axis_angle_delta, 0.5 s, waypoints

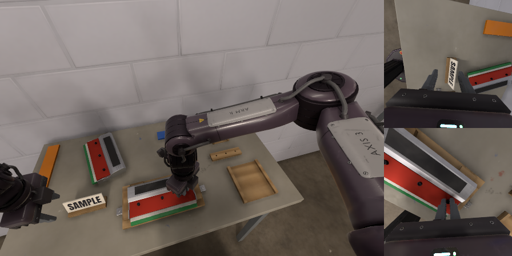R 391 -11 55, 0 0 -100, 76 -66 0, 8. L 351 367 124, 16 3 -99, 97 17 16, 50. Base. Camera 135 -7 625, 69 -8 -72, -11 -99 0

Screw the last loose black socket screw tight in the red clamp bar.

right position: 0.0 0.0 0.0; rotation: 0.00 0.00 -1.00 33.5; gripper: 2.3
left position: 0.0 0.0 0.0; rotation: 0.76 0.60 -0.23 0.1
base: 0.0 0.0 0.0
